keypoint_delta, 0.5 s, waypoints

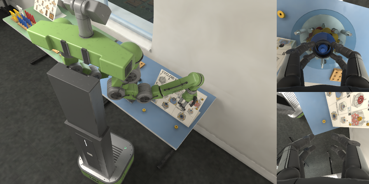R 357 1116 791, 0 100 -1, 84 0 54, 43, tips 19 -30 147, 18 30 147, -18 30 147, -18 -29 146. L -11 1312 1152, 0 100 0, -86 0 50, 41, tips 19 29 146, 18 -28 146, -18 -29 146, -18 29 146. Base. Camera 1462, 3 78 63, 100 -4 0

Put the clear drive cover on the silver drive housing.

R500500500504500503496500498t500501500i500500500m500500500r500500500 L499510499516499494489499509t500490497i500516496m500516496r500484496 B500500500
